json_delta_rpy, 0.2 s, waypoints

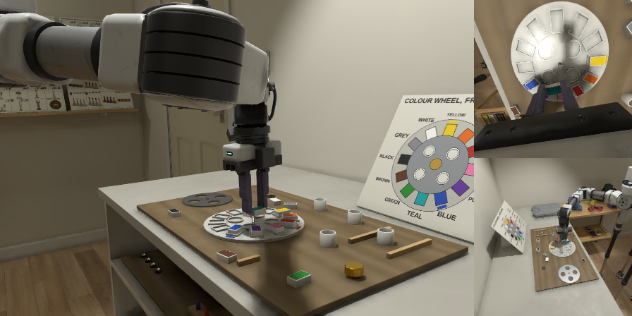R 651 -23 68, 1 -1 -100, 98 20 1, 29. Base. Camera 285 -664 273, 45 88 -15, 89 -46 -3

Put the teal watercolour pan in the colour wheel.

{"arm": {"position": {"x": -58.4, "y": 36.5, "z": -17.0}, "rotation": {"roll": 0.6, "pitch": 0.6, "yaw": -7.7}, "grip": 0.00}, "base": {"forward": 0.7, "left": 0.0, "turn_left": 0.0}}
